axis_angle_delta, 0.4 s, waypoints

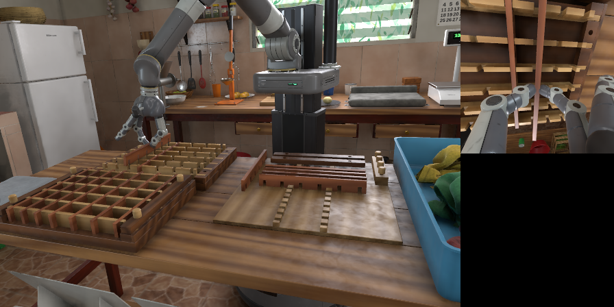R 556 -303 105, 4 -14 -99, 26 -95 15, 3, tips 0 -14 174, 30 115 165, 0 12 177, -30 126 155. Base. Camera 1355 626 418, -78 -55 -30, -56 82 -6

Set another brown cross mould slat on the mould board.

position: 0.7 0.1 -0.3; rotation: 0.99 -0.10 -0.07 0.2; gripper: 0.0; thumb: 0.0 2.0 -1.0; index: 0.0 0.3 -0.2; middle: 0.0 -3.4 -1.9; ring: 0.0 0.0 0.0
base: 0.0 0.0 0.0
